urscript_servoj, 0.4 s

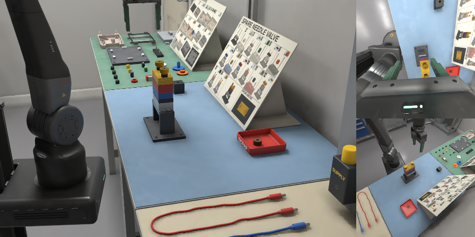R joints -50 0 80 0 100 132, 311 196 301, 0 0 -100, 99 13 0, 80. Torso joints 380. Base. Camera 363 -1150 598, 3 91 -41, 100 -4 -1
servoj([-0.8689, -0.0043, 1.3977, -0.0019, 1.7487, 2.3045])
rq_move(69)
set_torso([0.380])
set_base([0.000, 0.000, 0.0000])

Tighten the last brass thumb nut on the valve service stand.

servoj([-0.9592, 0.0044, 1.3483, 0.0046, 1.7890, 2.3963])
set_base([0.000, 0.000, 0.0002])
